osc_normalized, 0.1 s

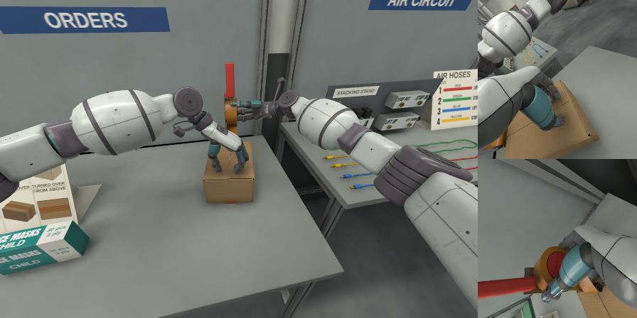R 1026 18 228, 0 100 0, 72 0 -69, 106, tips 24 -9 153, 28 121 156, 5 114 155. L 729 38 145, 0 1 -100, 2 100 1, 40, tips 21 -28 153, 30 -88 154, 6 -88 155. Base. Head 0 38. Camera 237 0 567, 79 0 -61, 0 -100 0

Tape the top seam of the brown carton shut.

[-0.027, 0.002, 0.016, 0.009, -0.036, 0.006, -0.53, -0.008, 0.004, -0.001, 0.000, 0.000, 0.000, 0.000, 0.000, 0.000, 0.000, 0.000, 0.000, 0.000, 0.000, 0.000, 0.31, 0.000, 0.000, 0.000, 0.000, 0.000, 0.000, 0.000, 0.000, 0.000, 0.000, 0.000, 0.000, 0.000, 0.000]
